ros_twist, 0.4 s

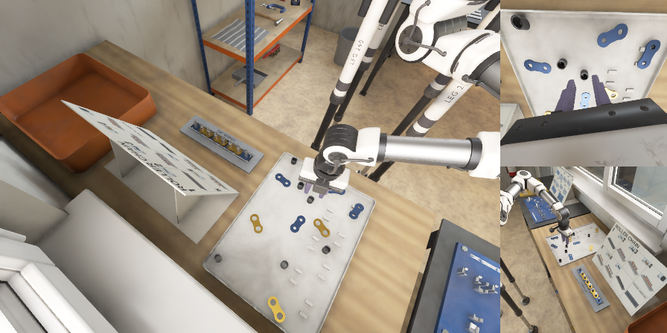R 593 -35 865, 0 1 -100, -27 96 1, 31. Base. Camera 928 -23 1473, -42 -30 -86, -58 81 0

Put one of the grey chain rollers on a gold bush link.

twist: {linear: {x: 0.001, y: 0.002, z: -0.010}, angular: {x: 0.00, y: 0.00, z: 0.00}}
gripper: {position: 0.031}
cmd_vel: {linear: {x: 0.000, y: 0.000}, angular: {z: 0.000}}
